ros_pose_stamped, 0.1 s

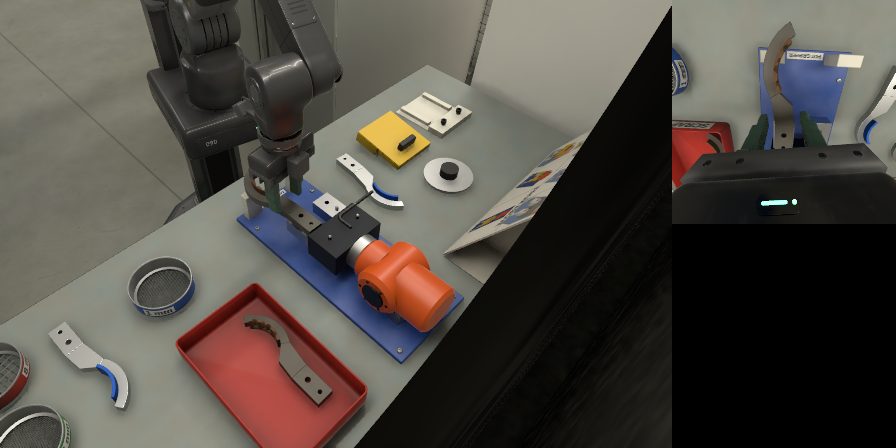R 511 -43 105, 0 -1 -100, -38 92 -1, 45. Base. Camera 1059 -277 723, -55 34 -76, 51 86 2
pose: {position: {x: 0.5108, y: -0.0433, z: 0.1054}, orientation: {x: 0.195, y: -0.981, z: 0.003, w: 0.000}}
gripper: {position: 0.0450}
base: {forward: 0.0000, left: 0.0000, turn_left: 0.000}

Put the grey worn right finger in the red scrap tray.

pose: {position: {x: 0.5118, y: -0.0438, z: 0.0969}, orientation: {x: 0.195, y: -0.981, z: 0.003, w: 0.000}}
